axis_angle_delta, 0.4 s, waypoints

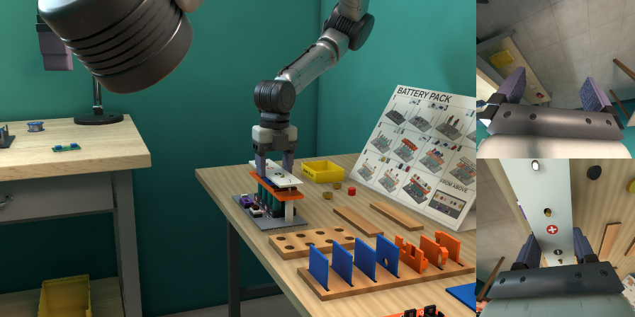R 230 -265 107, 0 0 -100, -86 -51 0, 56. L 442 193 394, 0 0 -100, 0 100 0, 94. Base. Camera 56 836 439, 22 -94 -26, -97 -23 -1

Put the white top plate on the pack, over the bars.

right position: 0.0 0.0 -0.8; rotation: -0.01 -0.20 -0.98 0.4; gripper: 4.5
left position: 0.0 0.0 0.0
